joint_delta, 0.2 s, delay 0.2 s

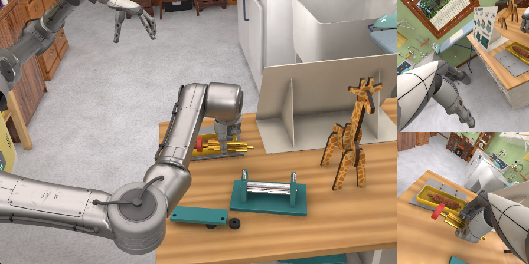R joints 71 34 -54 91 82 -66 -2, 689 18 89, -5 2 -100, 37 93 0, 21, tips 15 31 134, 26 67 135, 7 68 135, -11 47 60. L joints 15 82 22 130 82 -96 40, 490 464 266, 0 0 -100, -100 0 0, 104, tips 9 10 133, 25 -112 135, 6 -113 135, -11 -113 131. Torso joints 643. Camera 510 -903 758, 10 83 -55, 98 -17 -8

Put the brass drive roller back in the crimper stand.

R523511521477534474477485t502526492i497487495m499489495r500500500
